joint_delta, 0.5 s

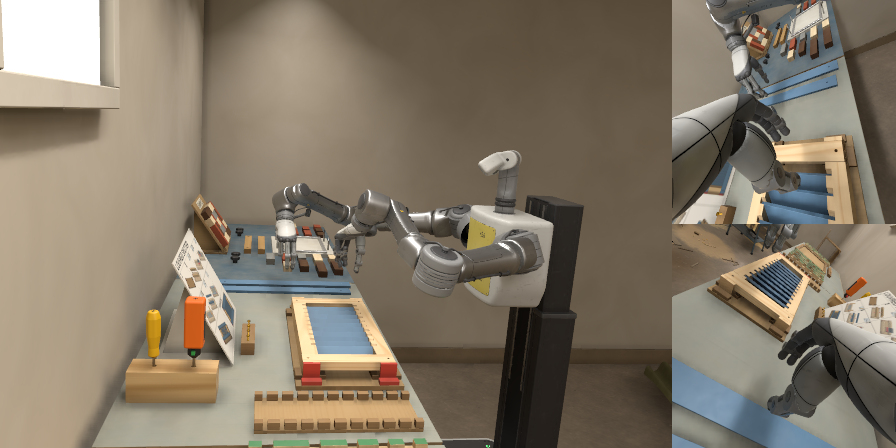R joints 68 47 -36 74 103 -91 -51, 720 -226 961, -1 1 -100, 0 100 1, 57, tips 13 14 134, 26 87 136, 7 87 135, -11 43 71. L joints 75 54 -51 127 83 -71 27, 551 41 1027, 0 0 -100, -48 88 1, 57, tips 13 -14 134, 26 -87 135, 7 -87 135, -11 -43 72. Torso joints 627. Base. Camera 845 1733 1475, -14 -97 -18, -99 13 6

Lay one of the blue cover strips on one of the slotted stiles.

R533492502388490461418500t500500500i500500500m500501500r500500500 L543329435403451517465501t500500500m500500500r500500500 T499
